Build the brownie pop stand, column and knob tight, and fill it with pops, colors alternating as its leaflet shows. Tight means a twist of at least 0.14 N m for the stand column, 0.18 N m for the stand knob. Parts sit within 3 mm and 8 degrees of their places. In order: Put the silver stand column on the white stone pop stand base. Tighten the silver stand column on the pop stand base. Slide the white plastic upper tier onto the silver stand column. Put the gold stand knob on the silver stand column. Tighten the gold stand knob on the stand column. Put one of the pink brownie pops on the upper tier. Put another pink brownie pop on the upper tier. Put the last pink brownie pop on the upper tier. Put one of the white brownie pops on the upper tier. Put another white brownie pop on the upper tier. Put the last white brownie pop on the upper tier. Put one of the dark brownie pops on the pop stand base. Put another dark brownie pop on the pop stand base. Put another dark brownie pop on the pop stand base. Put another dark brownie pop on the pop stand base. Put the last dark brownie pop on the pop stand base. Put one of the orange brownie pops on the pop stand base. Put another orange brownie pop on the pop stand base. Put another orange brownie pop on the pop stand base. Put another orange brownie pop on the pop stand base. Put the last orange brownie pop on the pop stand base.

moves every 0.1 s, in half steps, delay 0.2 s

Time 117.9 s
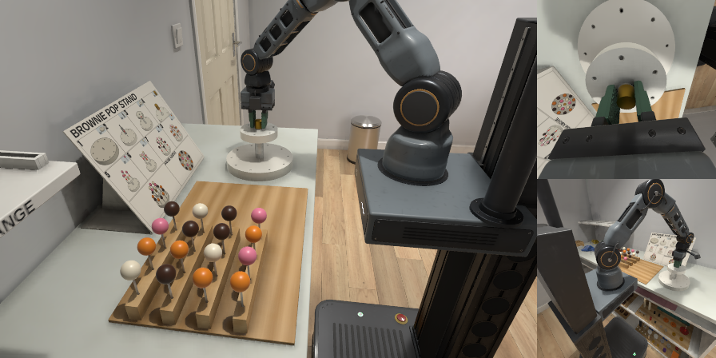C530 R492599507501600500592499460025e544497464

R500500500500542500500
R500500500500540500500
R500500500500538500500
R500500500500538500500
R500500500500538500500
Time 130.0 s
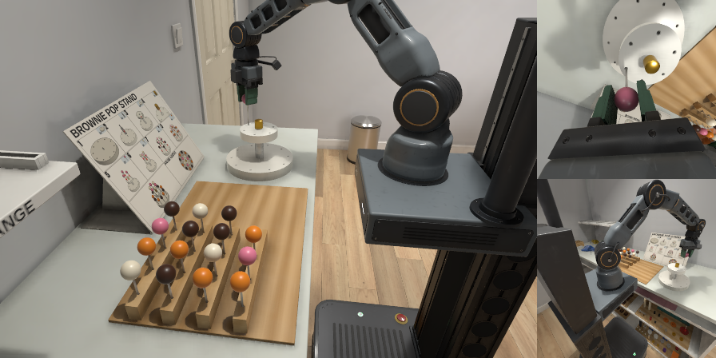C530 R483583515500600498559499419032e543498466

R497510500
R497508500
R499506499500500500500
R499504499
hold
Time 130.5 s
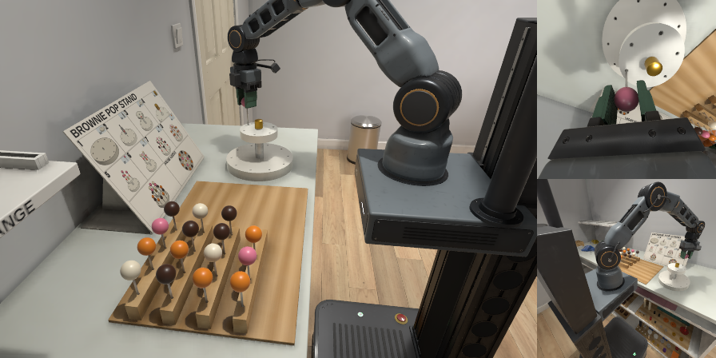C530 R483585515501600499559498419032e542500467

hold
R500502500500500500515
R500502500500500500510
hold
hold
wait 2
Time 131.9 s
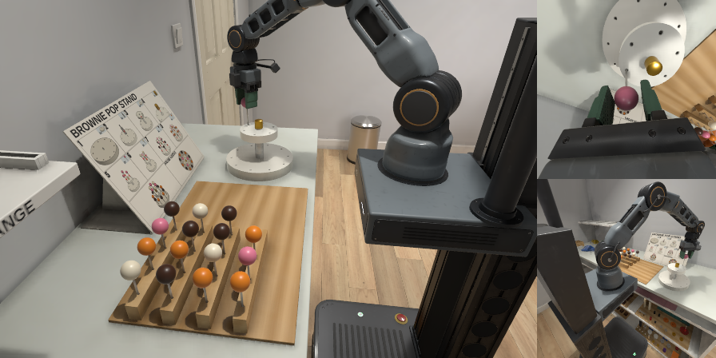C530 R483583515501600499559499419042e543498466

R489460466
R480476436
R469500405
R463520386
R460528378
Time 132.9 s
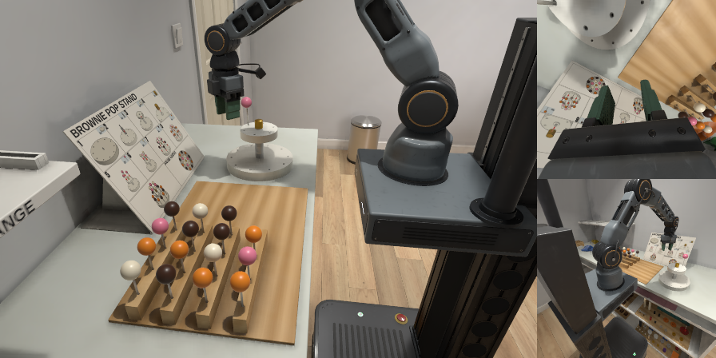C530 R470582474500600501559500419042e539493447

R461526376
R461526379
R461528379
R460528378
R460526378
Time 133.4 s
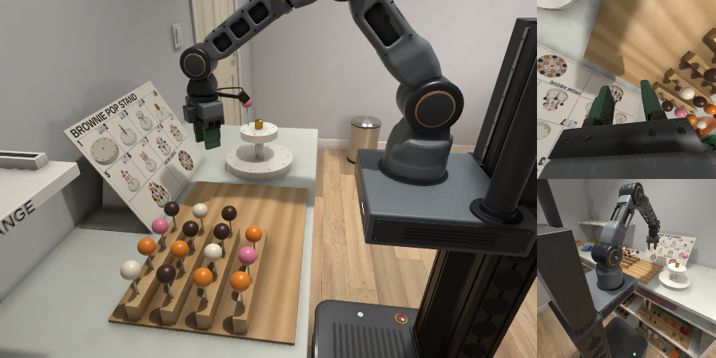C530 R459589443500600501558501418042e532497435

R461526379497500500500
R461528379
R463526380
R464524388
R471520406
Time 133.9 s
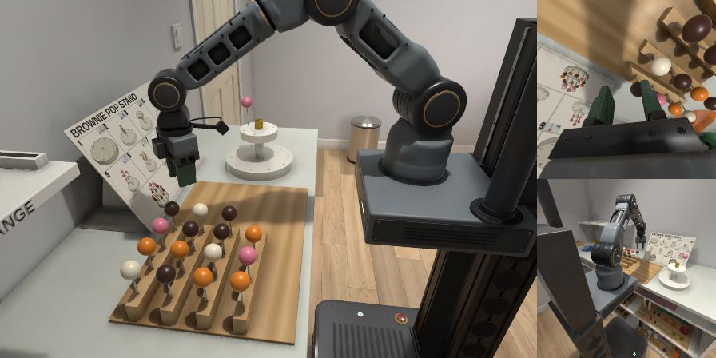C530 R449596411500600500558500418042e523508421

R479514437
R485508464
R492504483
R497502491
hold
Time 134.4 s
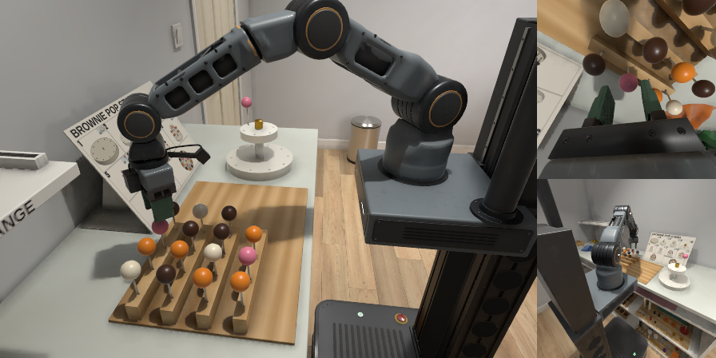C530 R443600393500600500558500418042e519517413

hold
hold
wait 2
R499520501
R499542504
R499552504
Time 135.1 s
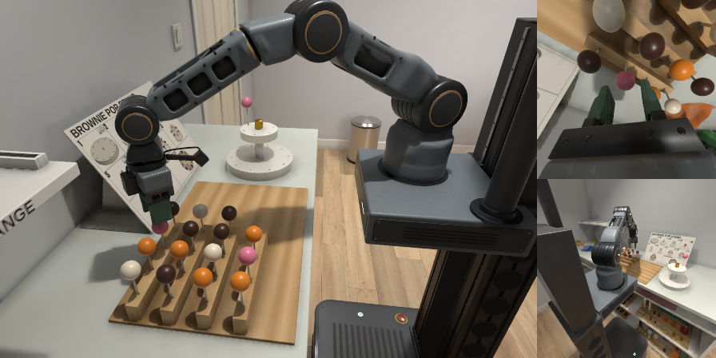C530 R443600392500600500558500418042e518518413

R499542501500500500488
R500524500
R500510500
hold
hold
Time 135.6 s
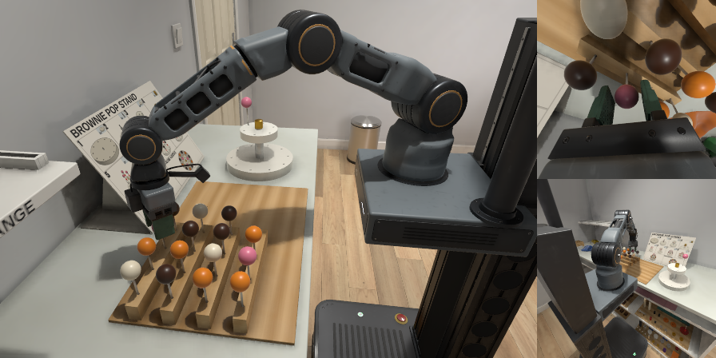C530 R443610392500600500558500418039e516522413

R500500500500500500496
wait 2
R500496500
R500484500
R500468500
R500450500
R501436501
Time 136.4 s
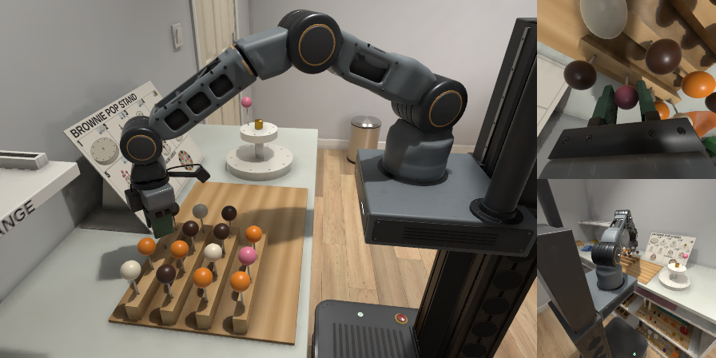C530 R443608392500600500558500418032e517520413

R504414507
R510398516
R523398541
R537412570
R548442596
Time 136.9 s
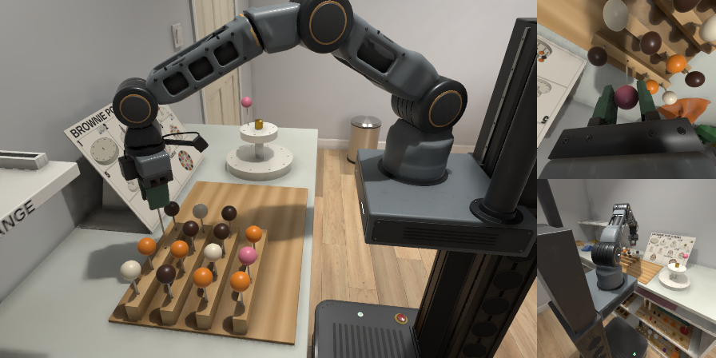C530 R444587395500600500558500418032e524508416

R556470610
R560488617
R561492619
R563496620
R563498620
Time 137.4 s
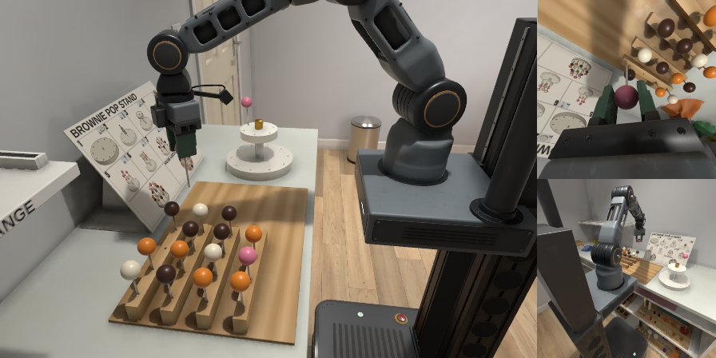C530 R458576421500600499558500418032e538493429

R561496619
R561496619503500500500
R561496619
R561496619
R561496619
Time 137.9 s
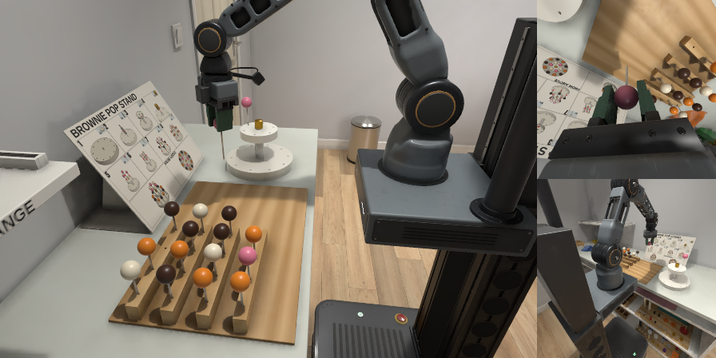C530 R474575451500600500558500418032e550486439

R560496620
R560496620
R563496620
R563496620
R561496619
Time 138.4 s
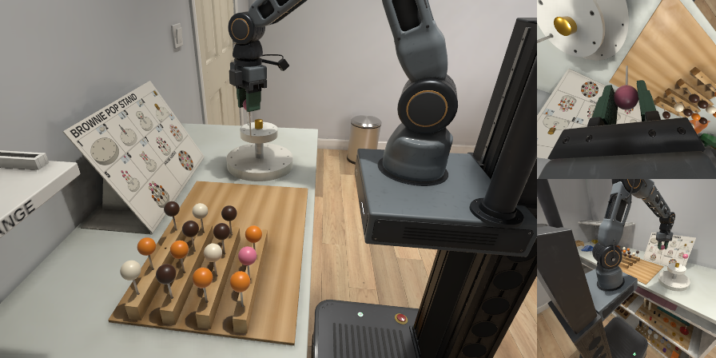C530 R490573482499600499558500418032e557484448

R557500611
R552504600
R534516567
R515526533
R501524510
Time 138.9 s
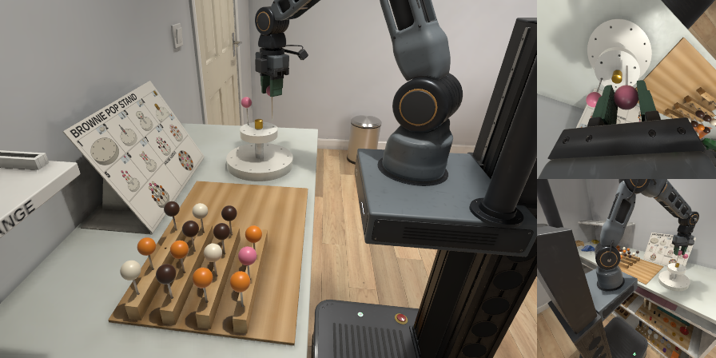C530 R504573509499600499558500418032e559486457

R500514503
hold
hold
R500500500
hold
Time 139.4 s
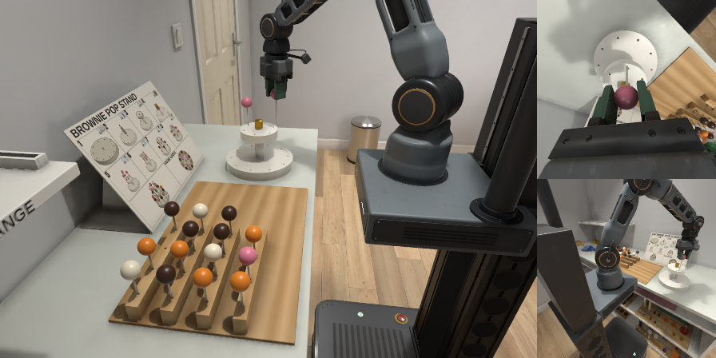C530 R505577511500600500558500418032e558487458

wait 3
R500500492
R502500484
R500500486
R500498492
hold
hold
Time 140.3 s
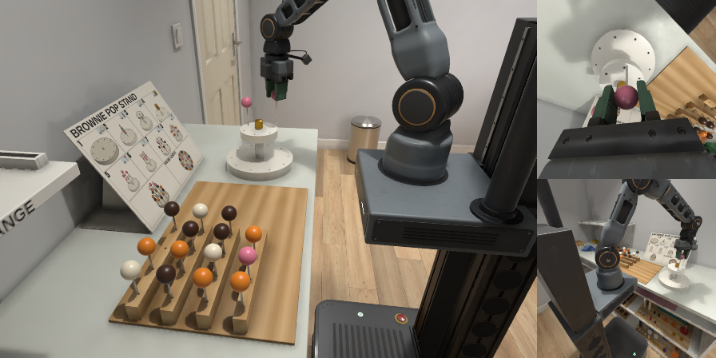C530 R506577509500600500558500418032e559486457

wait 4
R499500499
R493500493
R489500486
R490500487
R493500493
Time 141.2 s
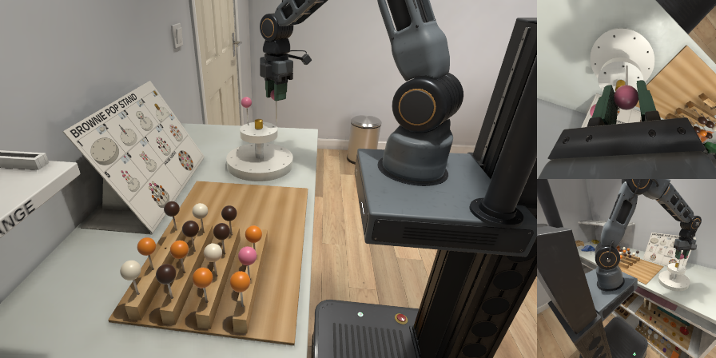C530 R505577508500600500558500418032e558486456

hold
R499500499
hold
hold
hold
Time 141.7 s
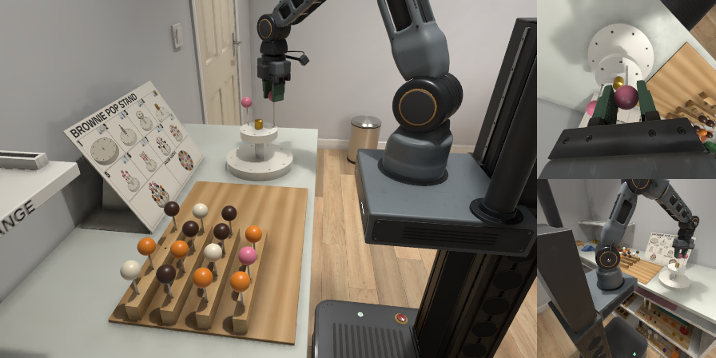C530 R504577506500600500558500418032e558486456

R500500503
R498502507
R498504510
R497504511
R498504510500500503500
R498504507
R500506506
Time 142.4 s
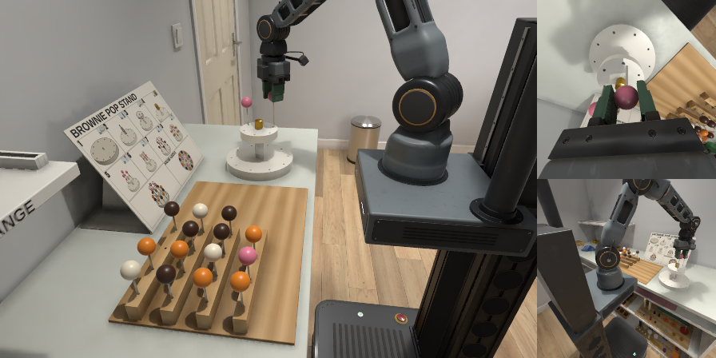C530 R503578508500600500558500418032e557487458

R500506506
R500506503
R501506501
R500508500
R500510500
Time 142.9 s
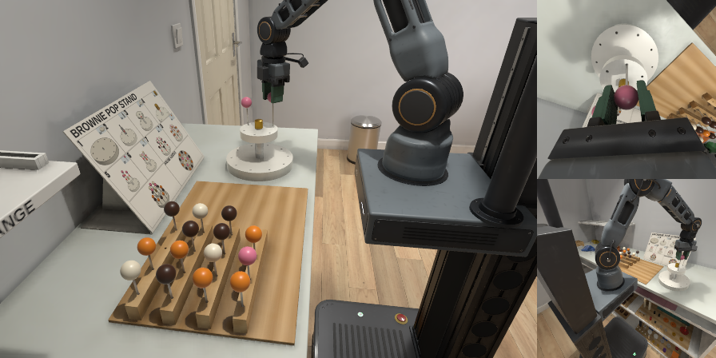C530 R503579510498600500558500418032e557487459

R500510500
R501510501
R501510501499500501500
R500510503
R500510503499500501500
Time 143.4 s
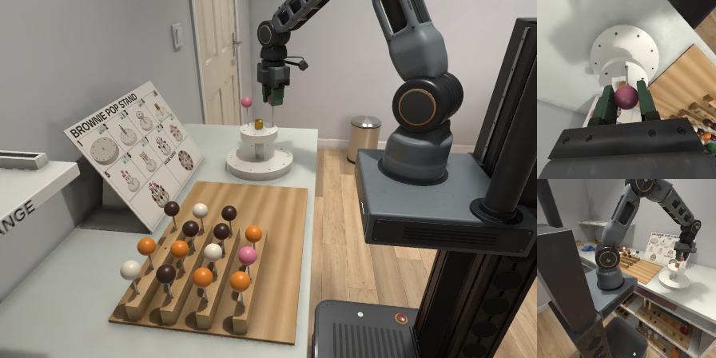C530 R503582510498600499558500418032e556488460

R501510501
R501510501
hold
hold
hold
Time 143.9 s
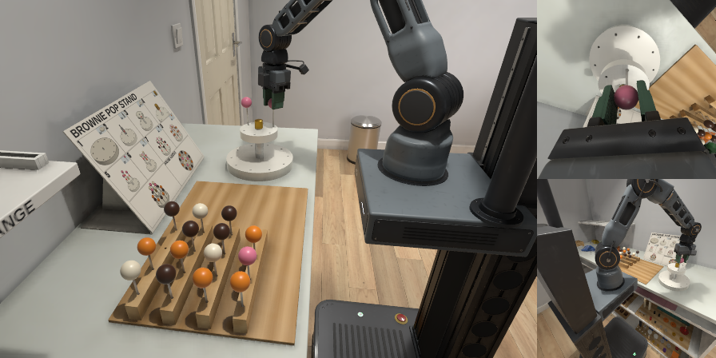C530 R503584510498600498558500418032e555489461

hold
R500500500500500500515
R500500500500500500510
hold
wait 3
R500496500
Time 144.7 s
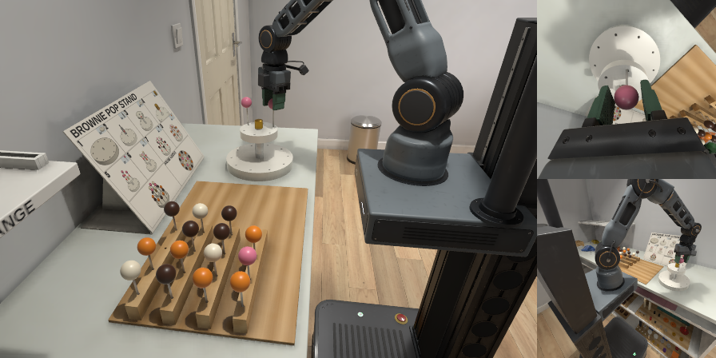C530 R503585510498600498558500418042e555489461

R500486500
R500474500
R500462500
R500458489
R498458466500498500500
R493474435500496500500
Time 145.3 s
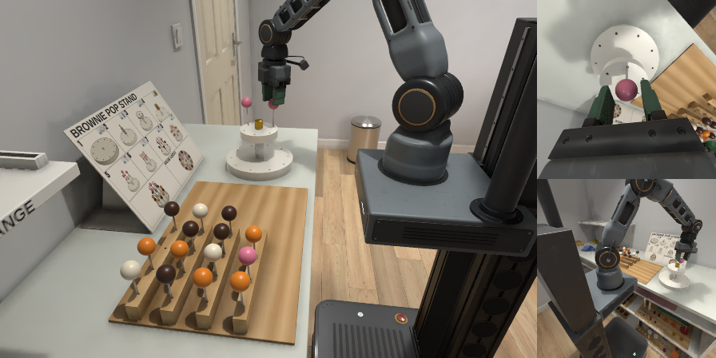C530 R503578510498600498558500418042e558487458

R489498402500494500500
R487518380500494500500
R487526374500494500500
R488526372499494499500
R488526372499492499500
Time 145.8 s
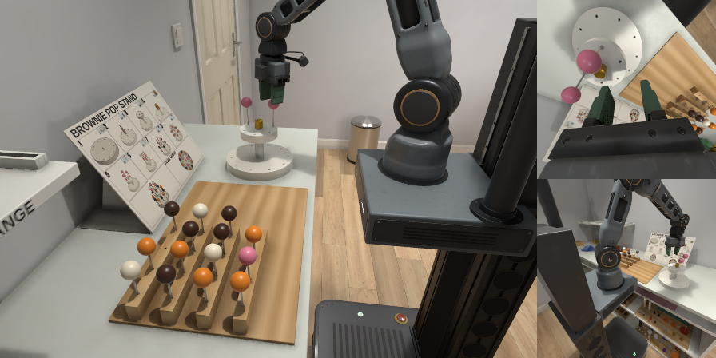C530 R501576488498600499561501421042e562482446

R485526372500492500500
R485526372500494500500
R487524371497494500500
R488524372497494500500
R488526372499494499500
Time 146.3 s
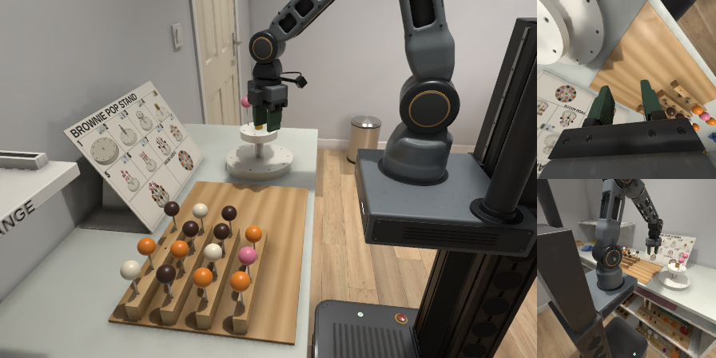C530 R498583455499600500566501425042e563480437

R485526372500492500500
R485526372500492500500
R487526371497494500500
R487526371497494500500
R485524372497494500500
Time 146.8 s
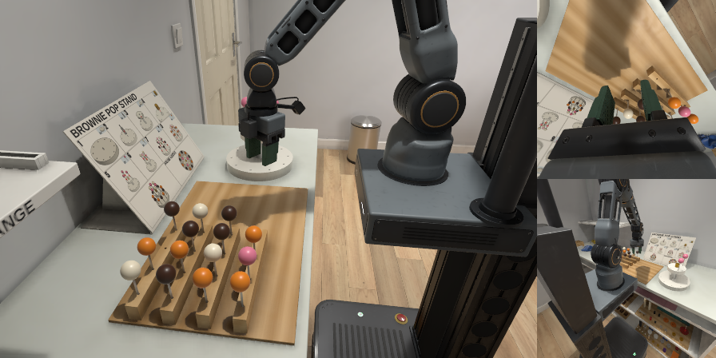C530 R495589422499600500571501429042e556482428

R484524371499494499500
R485526370500494500500
R487526374500492500500
R488524381
R489520402497496500500
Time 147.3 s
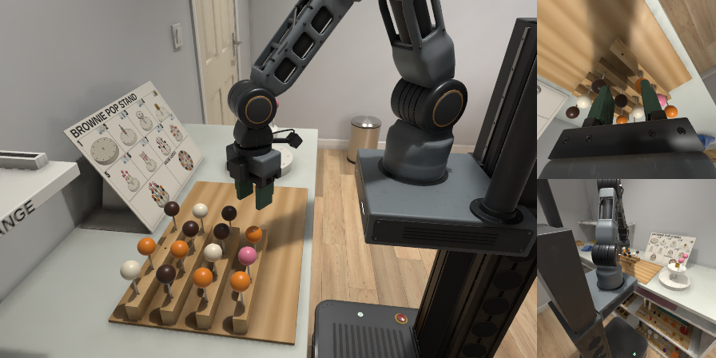C530 R491596389500600501574501433042e547489413

R491514433497496500500
R494508462
R498504480
R499502490
R499500496
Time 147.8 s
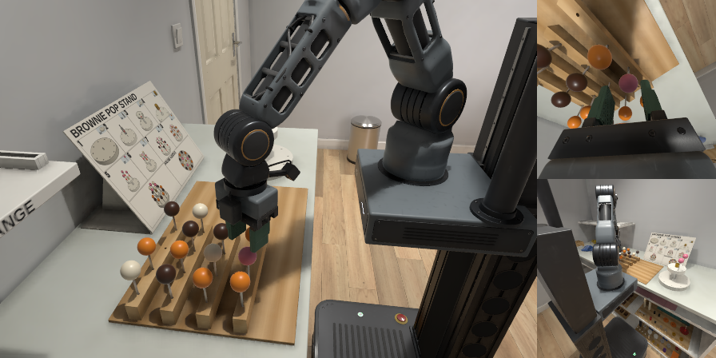C530 R489600370500600500577500436042e543494405

hold
hold
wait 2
R499520501
R499540504
R499550504
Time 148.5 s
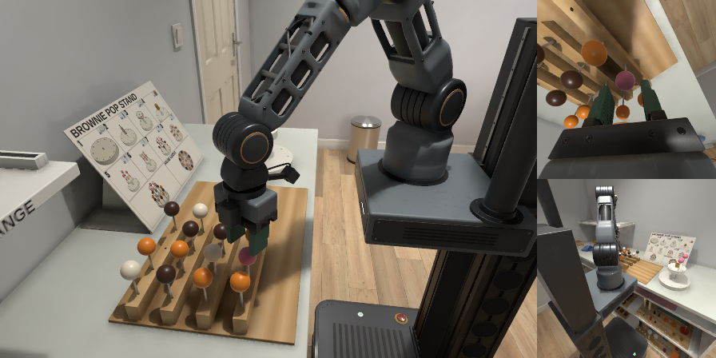C530 R489600370500600500577500436042e543495404

R499542501500500500488
R500526500
hold
hold
R500500500500500500496
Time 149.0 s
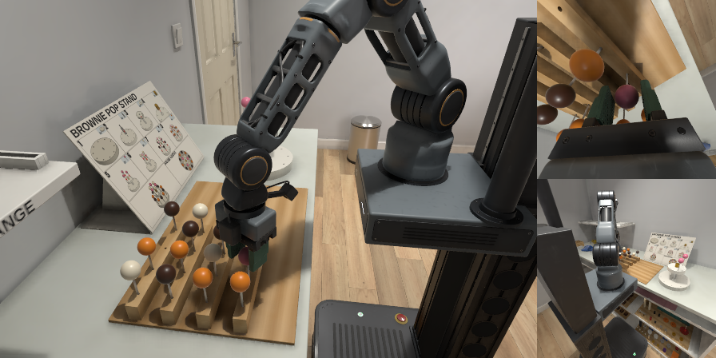C530 R489610370500600500577500436034e539499402

R500500500
R500496500
R500484500
R500470500
R500452500
R501434501
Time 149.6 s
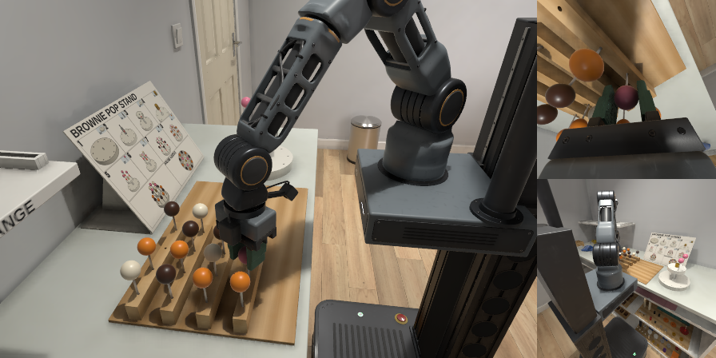C530 R489608370500600500577500436032e540498403

R501414507
R501402516
R499402542
R500412572
R501440602
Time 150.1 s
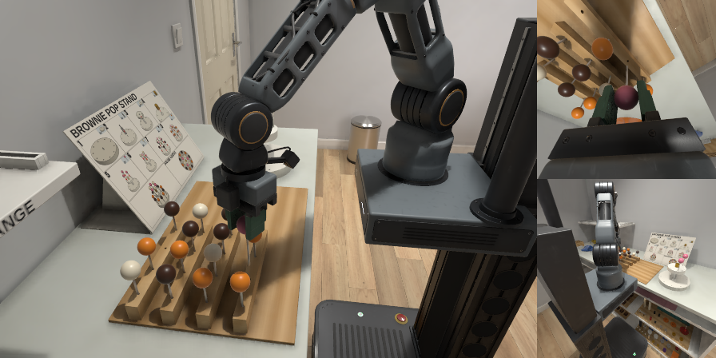C530 R489587372500600500577500436032e550488411

R502468617
R501488624
R500494627
R502496629
R502496629
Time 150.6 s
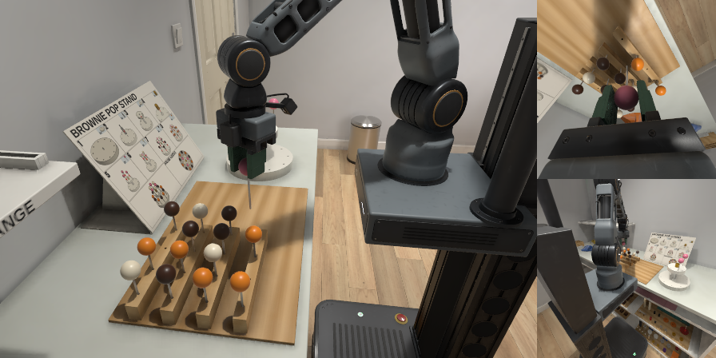C530 R489576400500600499577499436032e559482424

R500496627503500500500
R502496629
R500496630
R500498630
R500498627
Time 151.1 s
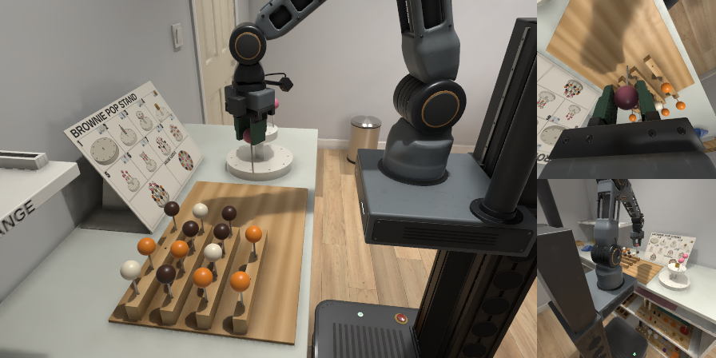C530 R490574432500600499577499436032e562480433

R500496627
R500496630
R500496630503500500500
R502498629
R503498627
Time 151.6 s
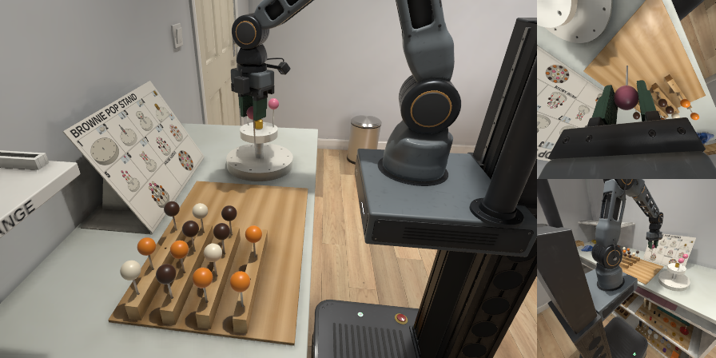C530 R490573465500600499577499436032e559482442

R502500620
R499506606
R499518568
R499526531
R500522508
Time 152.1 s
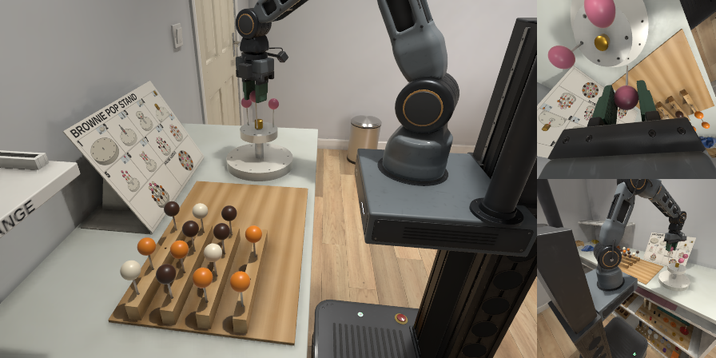C530 R491573495500600499577499436032e553487453

R500514503
hold
hold
hold
hold
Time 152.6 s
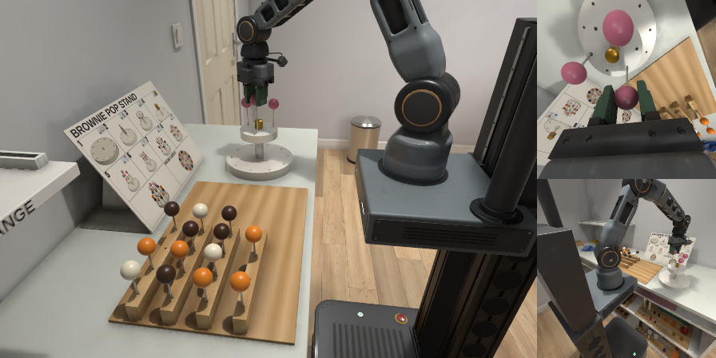C530 R490577497500600500577500436032e552488454

hold
R499500499
R496502496
R492504494500500503500
R492504494
R494504494
R497506494
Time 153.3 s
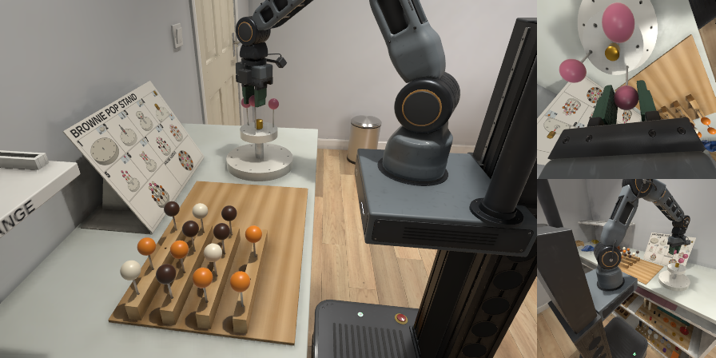C530 R489578496499600500577501436032e552488454

R497506497500500503500
R499506499
R500506500
R500510500
R500510500
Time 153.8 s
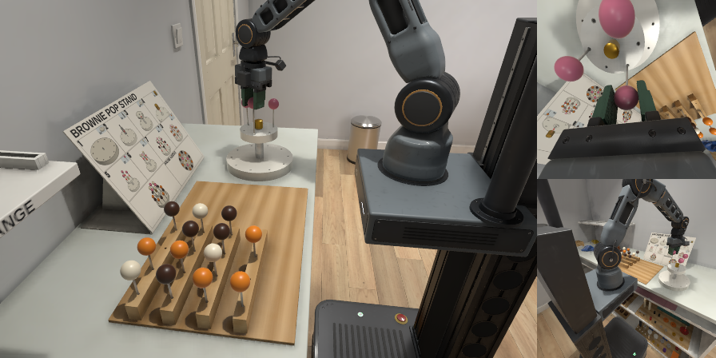C530 R489579495498600500577502436032e551488454

R501510499
R501510499
R500510497503500500500
R500510497
R501510499
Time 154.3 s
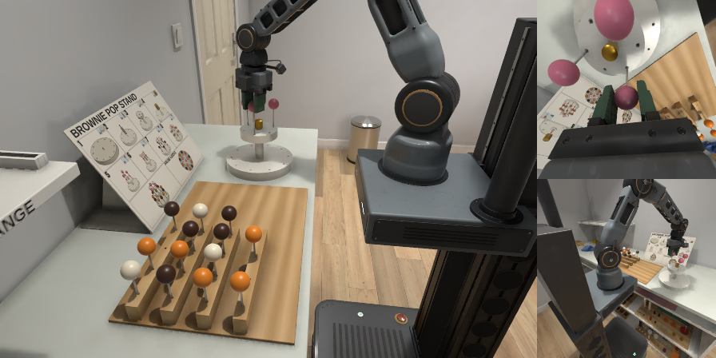C530 R489582495498600500577502436032e551488454

R501510499
R501510499501500501500
R501508499
hold
hold
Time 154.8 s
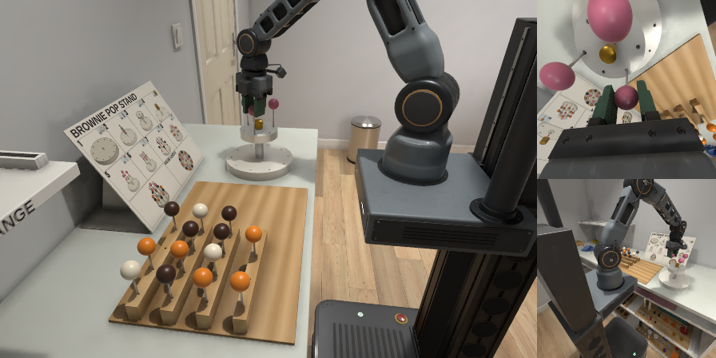C530 R489585494497600502577504436032e550489454

R500500500499500499514
R500500500499500499510
R500500500500500500500
hold
R500498500500500500500
R501490499497500497500
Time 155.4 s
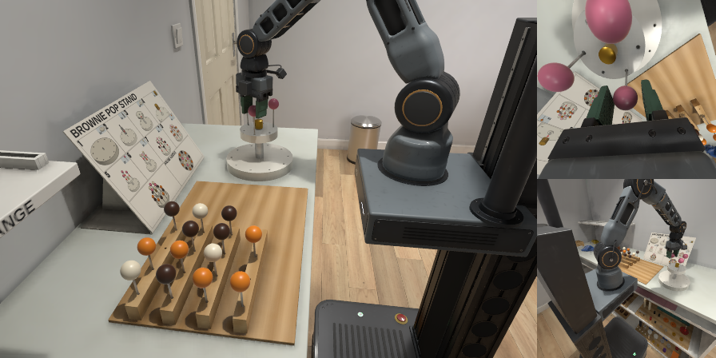C530 R489585494497600502577503436042e550489454

R501478499496500496500
R501466499
R499458496499500499500
R493460479499502499500
R485470456499506499500
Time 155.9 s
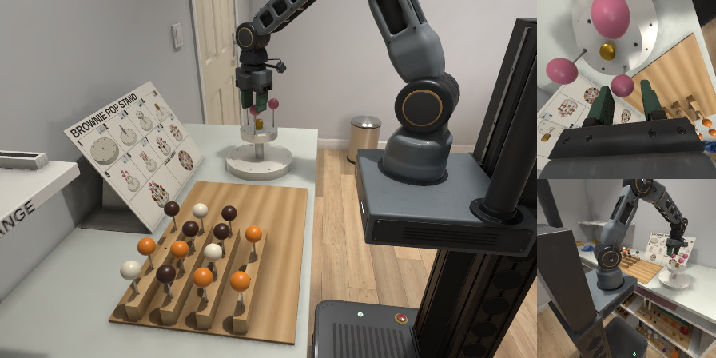C530 R489578494499600500577501436042e552487453

R477496425500510500500
R469520402500514500500
R465534389500516500500
R464536388500516500500
R464536388499516499500
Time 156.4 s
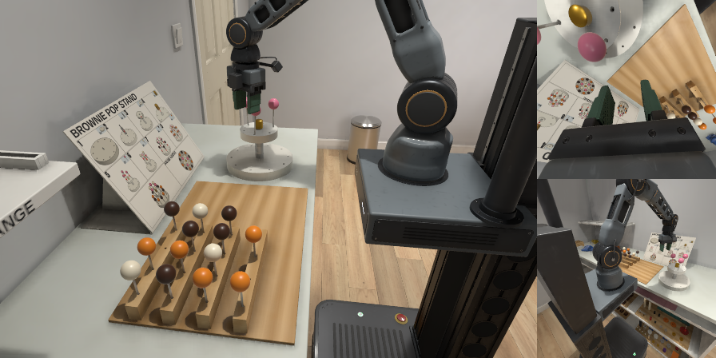C530 R483578474500600500570500429042e551486446

R464534388497516500500
R464536388499516501500
R464536388499516501500
R463534386499516501500
R463534386499516501500
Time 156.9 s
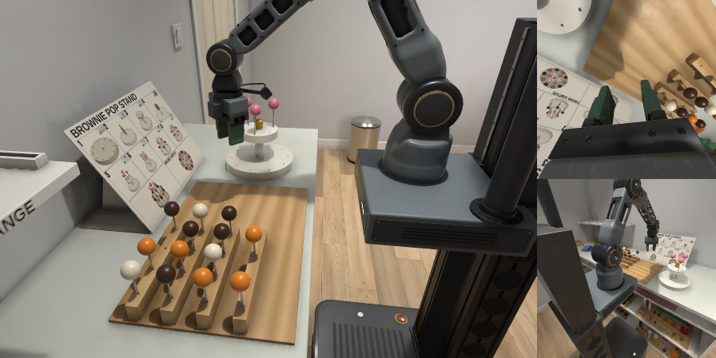C530 R474588445500600500559500419042e543489437

R465536386500516500500
R465536389499516499500
R467532396497514500500
R469528407499512501500
R479520432499510501500
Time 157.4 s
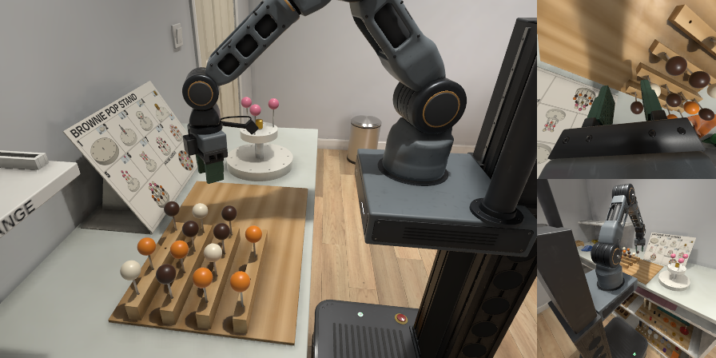C530 R465596417500600500547500412042e533497425

R487514457
R492506480
R496504490500502500500
hold
hold
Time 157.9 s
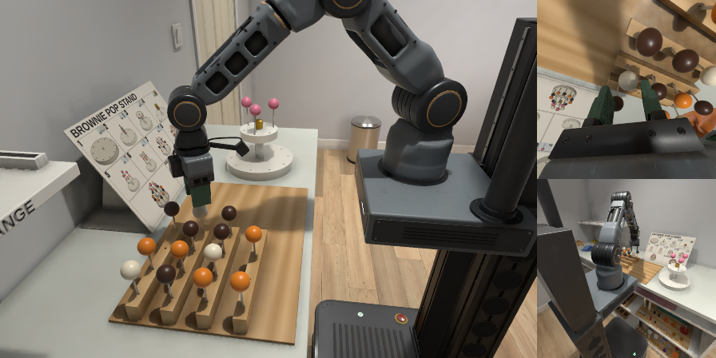C530 R461600406500600500543500410042e529501420

hold
hold
hold
R500520500
R503540500
R503550500
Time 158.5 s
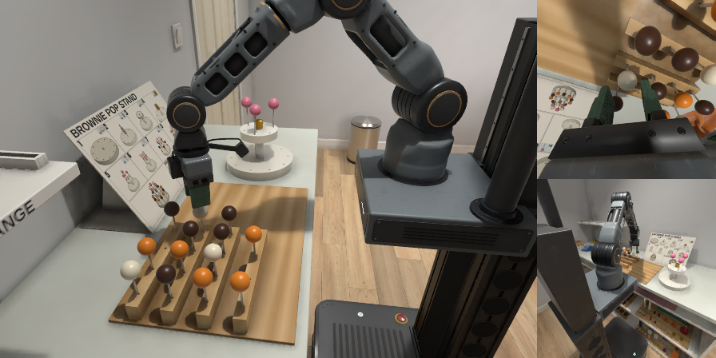C530 R461601406500600500542500409042e529502420

R500542500500500500487
R500526500
hold
hold
hold
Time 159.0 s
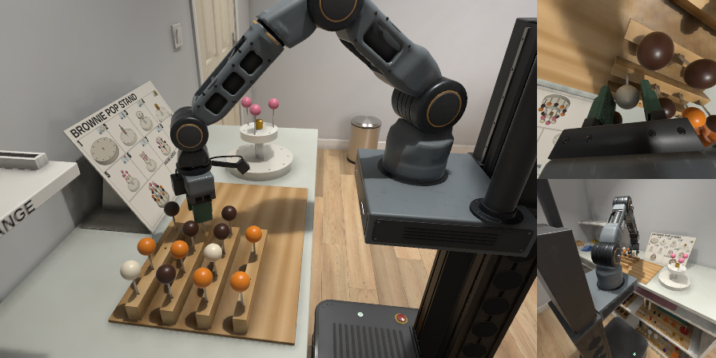C530 R461610406500600500542500409041e525506419

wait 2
R500500500500500500496
R500496500
R500484500
R500468500
R500450500
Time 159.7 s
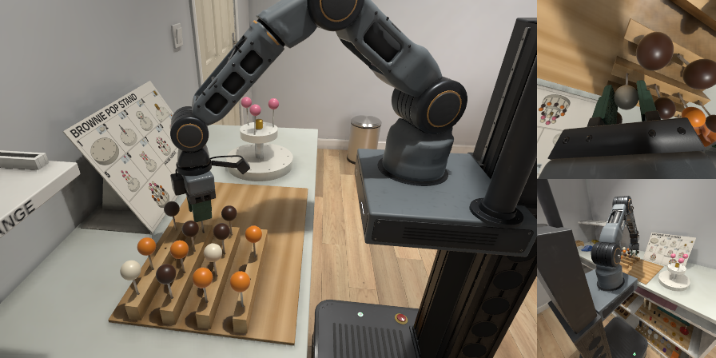C530 R461608406500600500542500409032e526505419

R501436501
R504416510
R509404524500504500500
R517408555500512500500
R525424584499518499500
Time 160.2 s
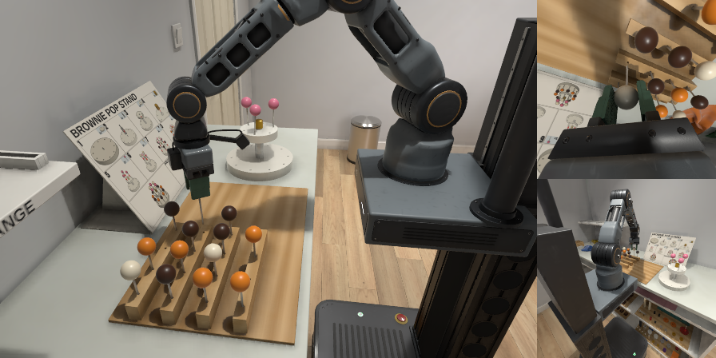C530 R462590408500600500542500409032e534496422

R532442605499520499500
R535454614500522500500
R537460617501522499500
R537460617501524499500
R536460618501524499500
